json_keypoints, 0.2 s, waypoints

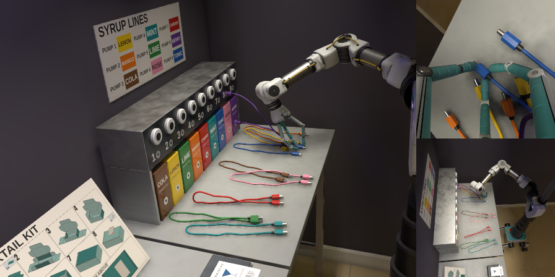R 483 -342 894, -45 -5 -89, 89 9 -45, 23, tips 0 -24 199, 13 6 199, -14 7 199. Base. Camera 143 1255 1681, 40 -82 -41, -91 -39 -10
{"arm": {"points": [537.3, -336.1, 1001.3, 463.9, -343.8, 904.2, 502.2, -339.9, 884.6], "thumb": [0.0, -24.3, 199.2], "index": [12.8, 5.9, 199.3], "middle": [-14.1, 6.6, 199.0]}, "base": [0.0, 0.0, 0.000]}

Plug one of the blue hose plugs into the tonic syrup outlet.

{"arm": {"points": [536.6, -336.3, 998.2, 463.1, -343.9, 901.6, 497.1, -340.4, 883.3], "thumb": [0.0, -19.8, 198.2], "index": [8.4, 5.5, 197.9], "middle": [-9.1, 5.7, 197.6]}, "base": [0.6, -0.2, 0.001]}
